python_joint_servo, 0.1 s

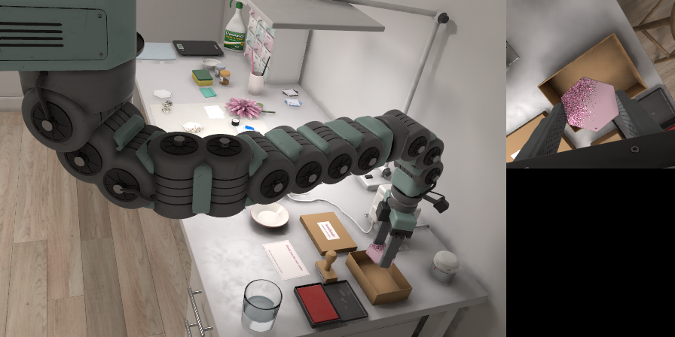R joints 35 31 -22 0 2 -30 32, 766 -26 95, -1 0 -100, -39 -92 0, 65. Torso joints 283. Base. Camera 83 -659 851, 36 75 -56, 93 -34 14
arm.servo_j([0.609, 0.537, -0.387, -0.005, 0.030, -0.530, 0.560])
arm.gripper.move(0.065)
torso.move(0.283)
base.move(0.000, 0.000, 0.000)

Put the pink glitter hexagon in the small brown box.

arm.servo_j([0.547, 0.521, -0.335, -0.009, -0.004, -0.510, 0.370])
arm.gripper.move(0.059)
